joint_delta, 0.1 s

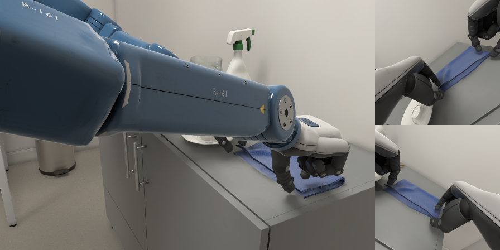R joints -15 71 -11 106 48 -17 29, 632 -512 40, 25 19 -95, 96 8 27, 13, tips 21 42 177, 22 91 178, 9 62 104, -14 58 93, -30 55 84. L joints 50 -5 -92 86 -3 -86 88, 624 -304 37, 27 -4 -96, -96 10 -28, 5, tips 21 -48 177, 22 -85 178, 9 -62 106, -14 -57 94, -31 -55 84. Torso joints 485. Camera 133 -970 412, 44 82 -37, 88 -47 0

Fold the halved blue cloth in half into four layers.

R476543515525525479525503t500497500i499503500m500500500r500499501l501500500 L504499518524539475482503t500503500i499497500m500500500r500500500l500500500
